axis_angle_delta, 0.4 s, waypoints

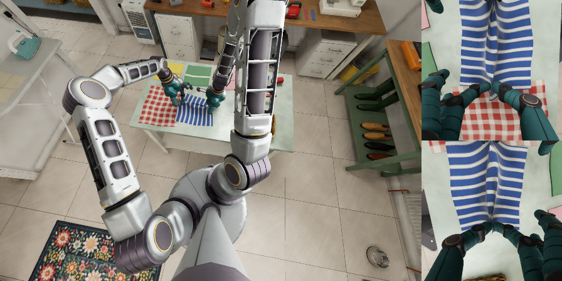R 532 -403 89, 19 4 -98, 64 -77 9, 0, tips 0 -15 231, 37 124 232, 0 14 235, -37 124 232. L 709 -256 88, -7 -17 -98, -64 76 -8, 0, tips 0 15 231, 37 -124 233, 0 -14 233, -37 -124 233. Camera 25 -37 1041, 29 -21 -93, -58 -82 0

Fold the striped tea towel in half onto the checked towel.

right position: 2.0 -2.4 7.7; rotation: -0.79 -0.61 0.00 9.3; thumb: 0.0 2.4 -1.2; index: 0.0 0.0 0.0; middle: 0.0 -3.8 -2.1; ring: 0.0 0.0 0.0
left position: 2.0 -2.3 7.8; rotation: -0.78 -0.62 0.00 9.1; thumb: 0.0 -1.3 -0.6; index: 0.0 0.0 0.0; middle: 0.0 1.9 -0.8; ring: 0.0 0.1 0.0
